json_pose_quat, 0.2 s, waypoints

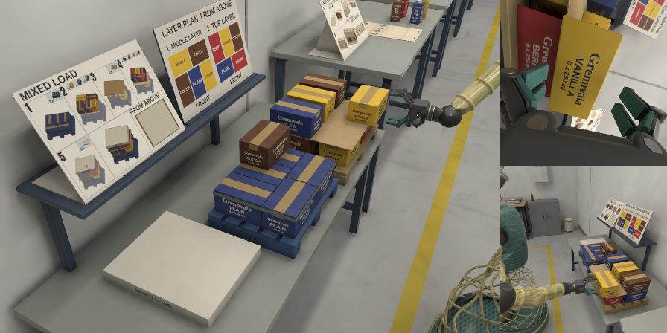R 747 -282 213, 97 23 -5, 5 1 100, 112. Base. Camera 64 1311 1040, 56 -61 -56, -74 -67 0
{"arm": {"position": [0.747, -0.282, 0.213], "rotation": [0.428, 0.450, 0.569, 0.539], "gripper": 0.112}, "base": [0.000, 0.000, 0.000]}

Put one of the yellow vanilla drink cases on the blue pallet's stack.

{"arm": {"position": [0.746, -0.281, 0.199], "rotation": [0.440, 0.439, 0.555, 0.553]}}
